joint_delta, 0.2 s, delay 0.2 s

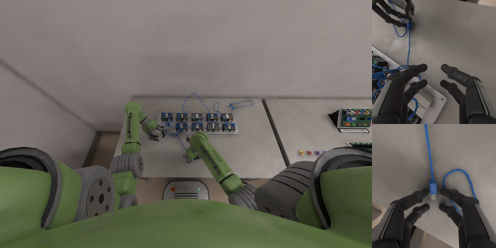R joints -27 -49 80 49 38 -96 114, 311 -36 19, -8 13 -99, 50 -85 -15, 21, tips 18 -17 147, 18 20 147, -18 18 147, -18 -17 147. L joints 11 -13 62 39 72 -133 -26, 436 174 83, -21 -42 -88, -43 85 -30, 26, tips 19 21 146, 18 -21 147, -18 -22 146, -18 21 146. Torso joints 810. Base. Head 0 60. Camera 98 0 840, 49 0 -87, 0 -100 0

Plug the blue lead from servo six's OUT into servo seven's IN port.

R500503498497503500499479t500508500i500492500m500492500r500508500 L500499501500501499500499t500500500i500501500m500500500r500500500 B500500500 E499500
